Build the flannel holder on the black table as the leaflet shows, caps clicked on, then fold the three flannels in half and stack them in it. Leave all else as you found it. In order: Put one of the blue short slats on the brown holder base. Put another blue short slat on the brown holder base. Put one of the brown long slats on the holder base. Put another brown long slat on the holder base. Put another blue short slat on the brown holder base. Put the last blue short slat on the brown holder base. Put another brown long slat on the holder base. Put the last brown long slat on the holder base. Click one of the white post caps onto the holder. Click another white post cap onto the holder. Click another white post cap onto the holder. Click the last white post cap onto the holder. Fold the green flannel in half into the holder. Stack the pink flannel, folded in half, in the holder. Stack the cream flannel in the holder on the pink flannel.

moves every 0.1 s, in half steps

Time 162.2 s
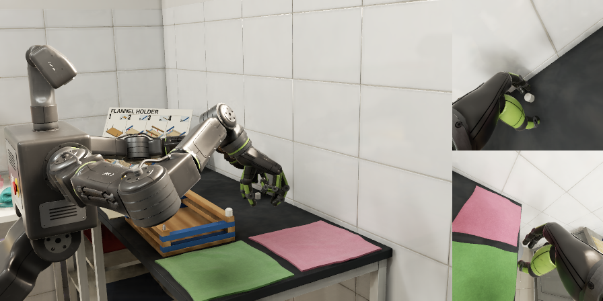C512 R522589533499600500599501515034t515522624i524571626m506572625r490540566l479539559e467562462 L523629674500600500412500452060t515491624i523416625m506416625r490460566l479461560e425585667

L497508501
hold
hold
L497498501t500494500i500505500m500505500
hold
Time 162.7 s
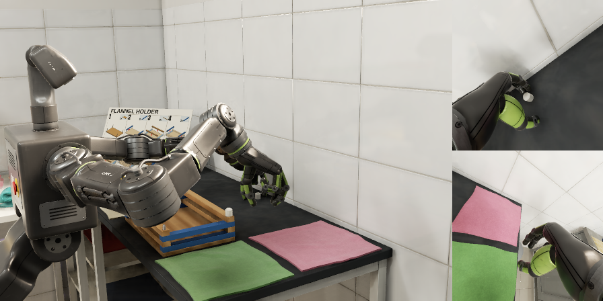C512 R522589533499600500599501515034t515522624i524571626m506572625r490540566l479539559e467562462 L523630674500600500412500452055t515488624i523418625m506418625r490460566l479461560e425585667

Lt500494500i500505500m500505500
Lt500496500i500505500m500505500
Lt500496500i500505500m500505500
Lt500496500i500505500m500505500
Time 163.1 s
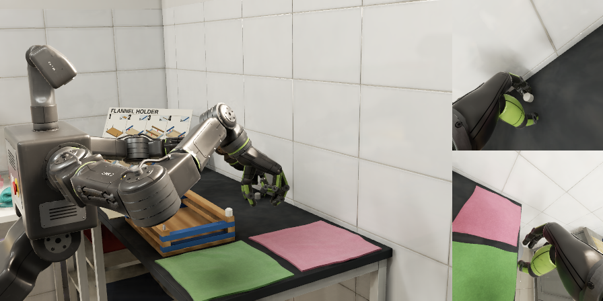C512 R522589533499600500599501515034t515522624i524571626m506572625r490540566l479539559e467562462 L523630674500600500412500452043t515483624i523424626m506425625r490460566l479461560e425585667

Lt500496500i500505500m500505500
Lt500496500i500505500m500504500
Lt500496500i500505500m500504500
Lt500496500i500505500m500504500
